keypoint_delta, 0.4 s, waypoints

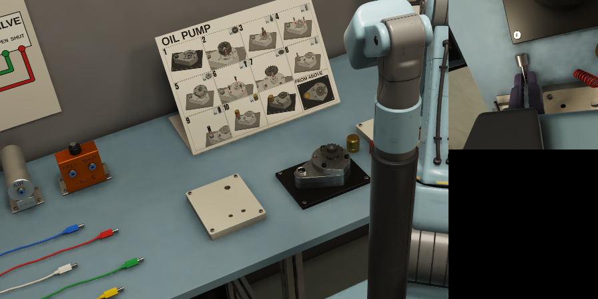R 263 957 1097, -31 94 -13, -41 -1 91, 7. Camera 972, -7 61 79, 99 12 0

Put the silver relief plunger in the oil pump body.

R500495500497501506503501494
